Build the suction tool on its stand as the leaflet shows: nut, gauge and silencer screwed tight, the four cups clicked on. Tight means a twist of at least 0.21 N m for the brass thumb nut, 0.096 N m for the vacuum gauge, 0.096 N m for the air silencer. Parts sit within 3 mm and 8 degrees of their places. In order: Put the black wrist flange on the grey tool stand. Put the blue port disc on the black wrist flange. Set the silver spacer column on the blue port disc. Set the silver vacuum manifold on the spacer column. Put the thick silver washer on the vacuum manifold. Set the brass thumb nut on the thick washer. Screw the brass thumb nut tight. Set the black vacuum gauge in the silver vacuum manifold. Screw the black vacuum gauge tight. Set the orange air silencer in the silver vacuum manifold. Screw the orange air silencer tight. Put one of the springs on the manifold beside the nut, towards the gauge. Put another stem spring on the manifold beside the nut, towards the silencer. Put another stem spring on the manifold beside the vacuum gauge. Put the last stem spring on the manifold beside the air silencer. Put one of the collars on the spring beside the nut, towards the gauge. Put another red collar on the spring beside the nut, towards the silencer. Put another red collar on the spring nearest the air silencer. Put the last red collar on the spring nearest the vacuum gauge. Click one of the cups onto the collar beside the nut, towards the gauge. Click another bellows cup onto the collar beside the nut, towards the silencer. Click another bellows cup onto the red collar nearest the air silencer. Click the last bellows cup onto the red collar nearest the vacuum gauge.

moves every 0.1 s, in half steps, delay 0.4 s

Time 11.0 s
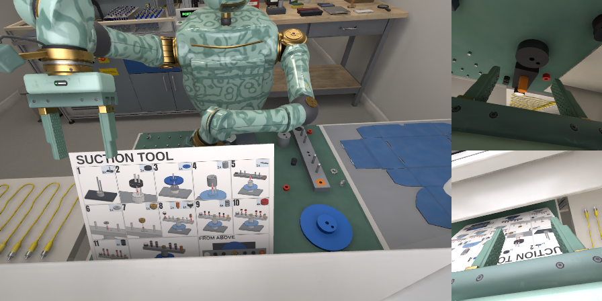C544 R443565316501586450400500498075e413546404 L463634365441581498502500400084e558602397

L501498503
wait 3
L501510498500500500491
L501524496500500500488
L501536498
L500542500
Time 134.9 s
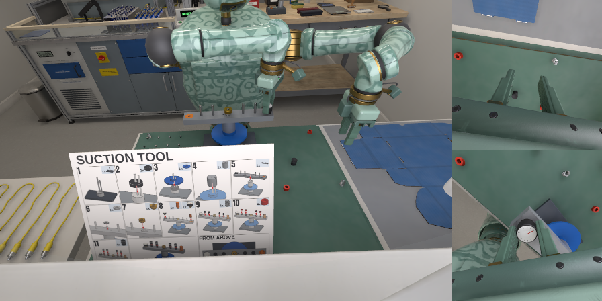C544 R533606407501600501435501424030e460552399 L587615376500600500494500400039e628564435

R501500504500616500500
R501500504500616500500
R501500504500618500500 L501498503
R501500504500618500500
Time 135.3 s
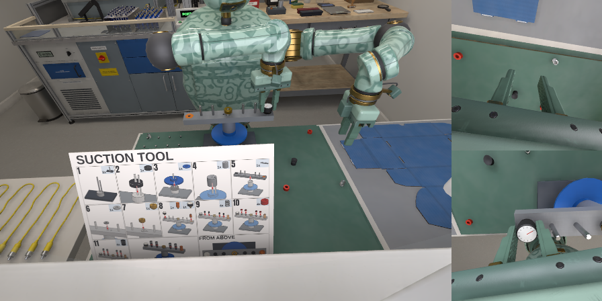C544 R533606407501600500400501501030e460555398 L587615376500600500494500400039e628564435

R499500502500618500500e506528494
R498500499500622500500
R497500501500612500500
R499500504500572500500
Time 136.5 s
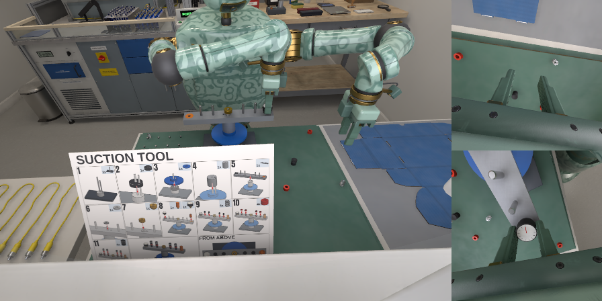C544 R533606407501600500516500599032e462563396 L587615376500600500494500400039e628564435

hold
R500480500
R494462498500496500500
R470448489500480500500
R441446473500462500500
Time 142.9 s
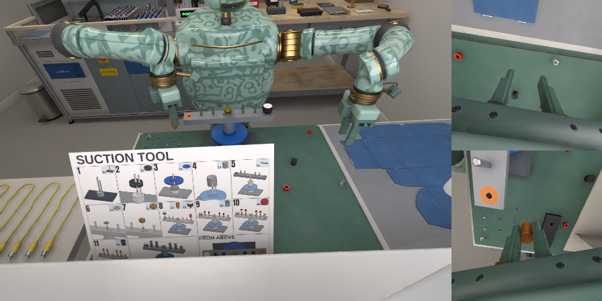C544 R461601393499600499551499414018e392548416 L587615377500600500495500400039e628564435

R506510514
hold
hold
hold
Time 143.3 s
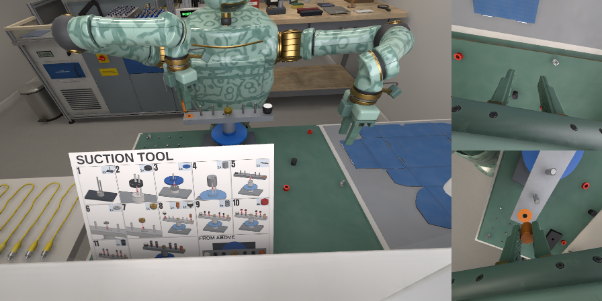C544 R467600405499600500566500425018e396546414 L587615377500600500494500400039e628564435

R502506501497500495500
R504514501496500492500
R501514503
R501512503501500498500
R502510501
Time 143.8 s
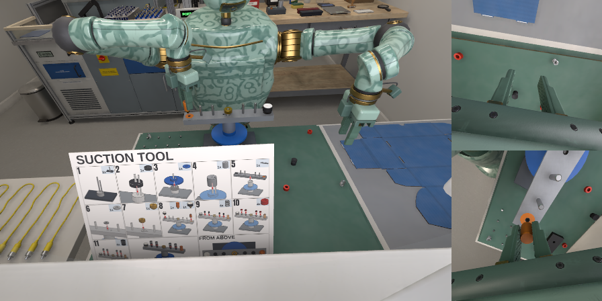C544 R467600405500600500566500425018e395547414 L587615377500600500494500400039e628564436

R500510500
hold
R499502502
hold
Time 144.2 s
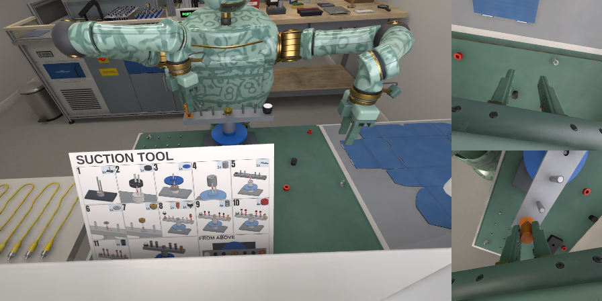C544 R468603405503600499566497425018e394549414 L587615377500600500495500400039e628564436

hold
R499502502499546497500
R499502502501594498500
R499502502501612498500e499506497
R499502502501612496500
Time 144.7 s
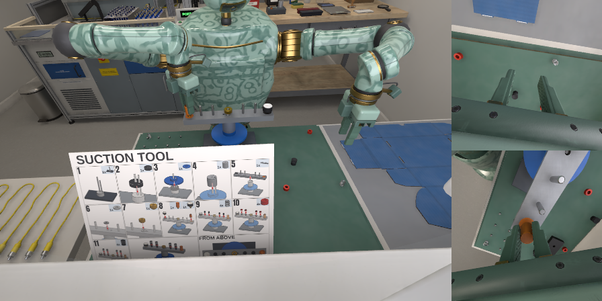C544 R468604405502600499566498425018e394549413 L587615377500600500495500400039e628564436

R499502504501614496500
R499502504503614497500e496506501
R498502506503614499500
R498502506503614499500
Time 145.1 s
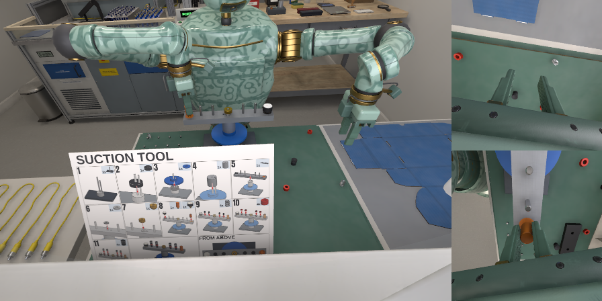C544 R468604405502600499507499400018e394550413 L587615376500600500494500400039e628564436

R500502506503614497500
R500502508505614497500
R501502509505612497500
R501502509506614495500
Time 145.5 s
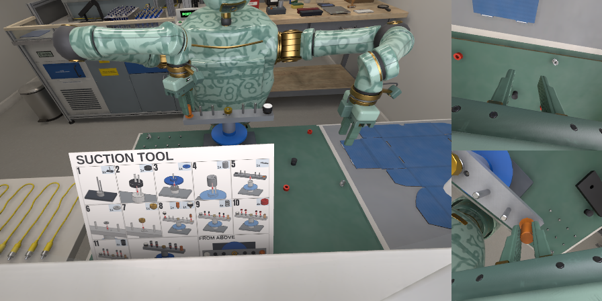C544 R468604405502600498430500428018e394551412 L587615376500600500494500400039e628564435

R503500509504614495500e494510498
R503500509504614495500e496508499
R504500508504612495500e497514495
R506500508504614493500
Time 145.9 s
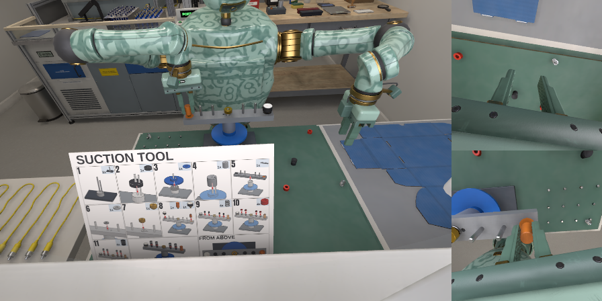C544 R467604404501600497400502504018e394553411 L587615376500600500494500400039e628564435

R506500508502614492500
R506500506502612494500e499510497
R506500506501612496500
R507500504501606496500
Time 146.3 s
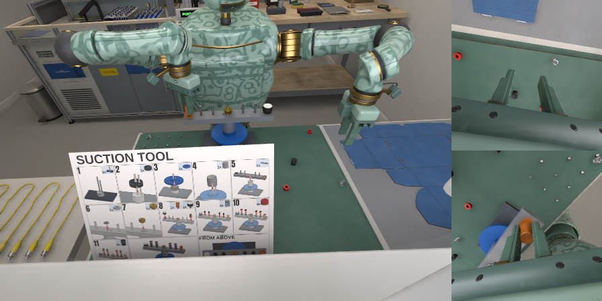C544 R467604405501600498437502577018e394555411 L587615376500600500494500400039e628564436

R507500504501568496500
hold
hold
hold
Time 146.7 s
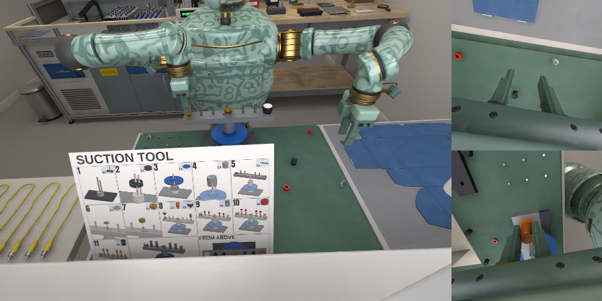C544 R467604405501600499515501599018e394557410 L587615376500600500494500400039e628564436

R508500502499500497510
hold
R505500504
R499500502501500498500
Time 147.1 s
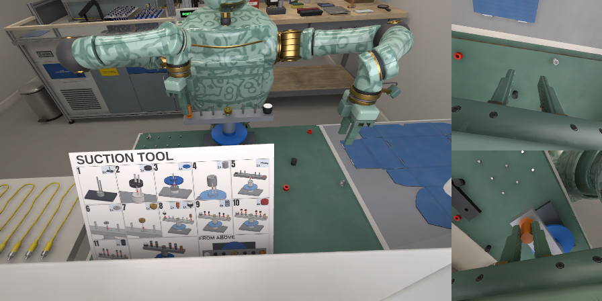C544 R467604405502600499534501594018e394557410 L587615376500600500494500400039e628564436

R497500501501474498500
R500498500498428499500
R500498500497396501500
R499498502497386503500
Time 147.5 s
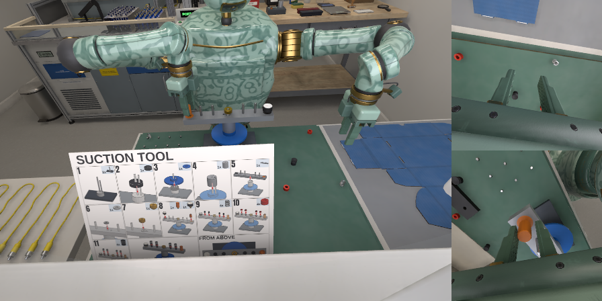C544 R468605405503600499534500594028e394558409 L587615377500600500495500400039e628564436

R499498502497384501500
R499498502497384501500
R500498500497384501500
R500500500496384501500
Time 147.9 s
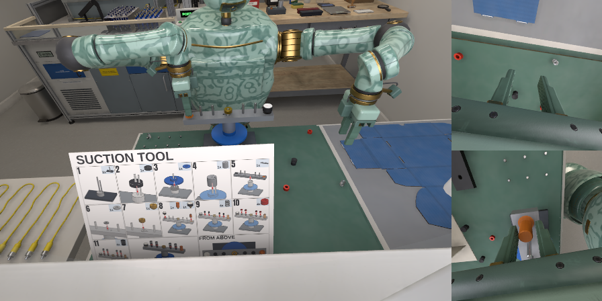C544 R468605405503600499468502595028e394556410 L587615377500600500495500400039e628564436

R500500500496384501500
R499498502497384501500e502484507
R499498502497384501500
R499498502497384501500
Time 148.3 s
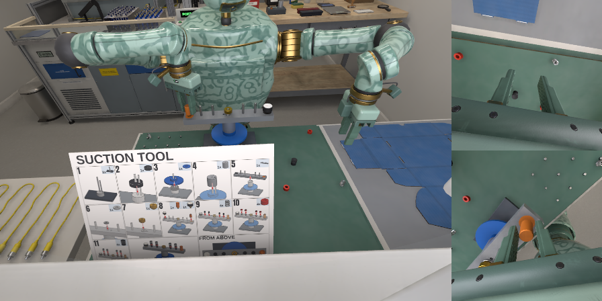C544 R468604405503600499407503537028e394555411 L587615377500600500494500400039e628564436

R500498500497384501500
R500500500497384501500
R499500502497386501500
R499498502497384501500
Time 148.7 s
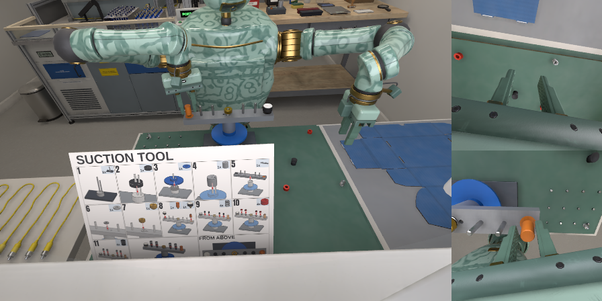C544 R468604405503600499412502453028e394552412 L587615377500600500494500400039e628564436

R499498502496384501500
R500498500496384501500
R500498500497384501500
R499500502497384501500e503490505
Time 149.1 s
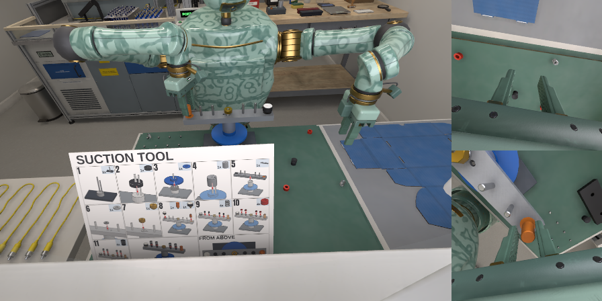C544 R468604405503600499479500402028e394551413 L587615377500600500494500400039e628564436

R499500502497384501500
R499498502497384501500
R500498500497384501500
R500500500497386503500
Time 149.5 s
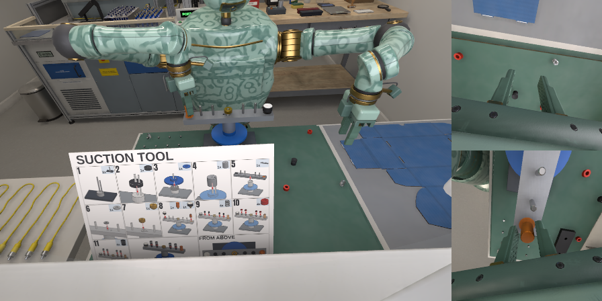C544 R468604405503600498561497421028e394549414 L587615377500600500494500400039e628564436

R499500502497386503500
R499498502497384501500
R499498502497410501472
R500498500499456502500
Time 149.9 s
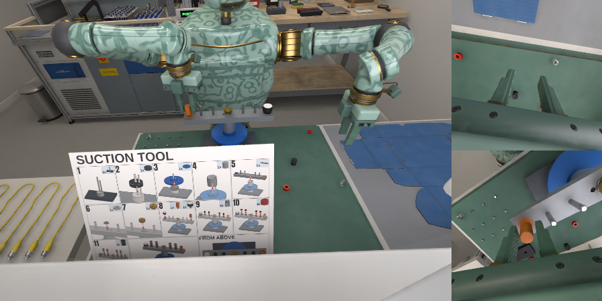C544 R468604405503600499600497495028e394548414 L587615377500600500495500400039e628564436

R502498501500488500500
hold
R504500501501526498500
R504500501503572499500e502496501
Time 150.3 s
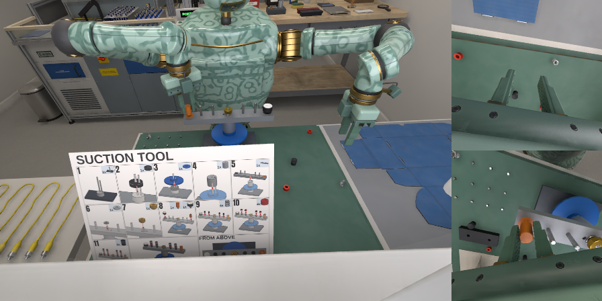C544 R467604405503600499584498554019e394548414 L587615376500600500494500400039e628564436

R504500501503606499500
R504500501503618497500
R504500501503618497500
R502500501504618495500
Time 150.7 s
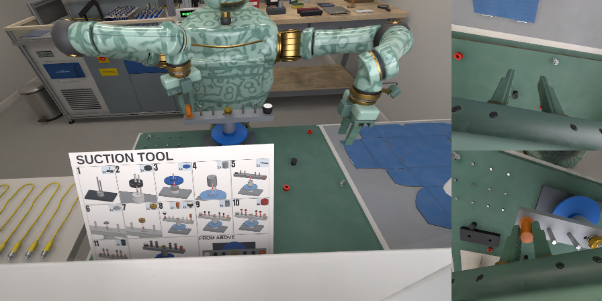C544 R467604405502600498594498534018e394547414 L587615377500600500494500400039e628564436

R501500503502618494500
R501500503501618496500
R501500503501616496500e497502501
R501500503501616496500
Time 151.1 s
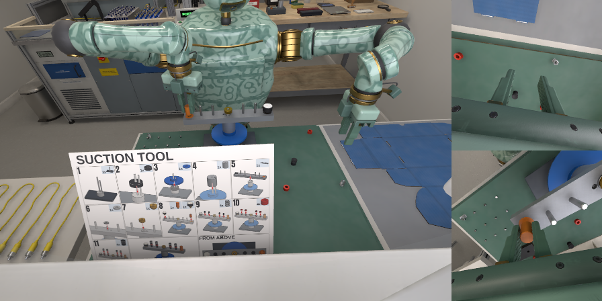C544 R468604405502600499587498450018e395548414 L587615377500600500494500400039e628564436

R501500503501616496500
R501500503501616496500
R501500504501616496500
R501500504503616497500
